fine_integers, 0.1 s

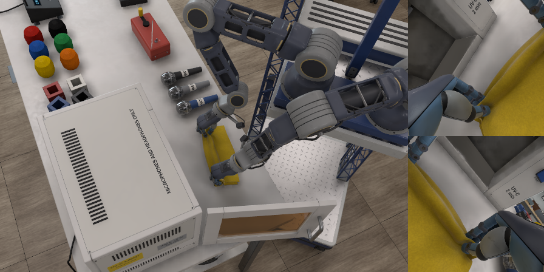R 325 -415 18, 1 -1 -100, 62 -79 2, 4, tips 13 25 105, 19 41 105, 3 43 105, -10 39 102. L 475 -314 19, 1 -2 -100, -53 85 -2, 4, tips 13 -27 106, 19 -43 106, 4 -44 106, -11 -39 102. Camera 1101 -214 1395, -48 -13 -87, -34 94 5
32477,-41519,1839,29531,10199,148,425,1280,2497,10516,1914,4109,10524,285,4254,10531,-1049,3863,10235,47546,-31394,1870,-8603,30159,-301,391,1343,-2694,10560,1927,-4318,10587,390,-4372,10581,-1076,-3893,10225

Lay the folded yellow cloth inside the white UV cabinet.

32453,-41504,1702,29531,10204,154,0,1488,5106,9515,1558,2700,9844,412,3472,10145,-1023,3853,10209,47493,-31339,1721,-8600,30168,-285,0,1511,-5457,9471,1569,-2830,9885,400,-3525,10183,-1039,-3867,10252
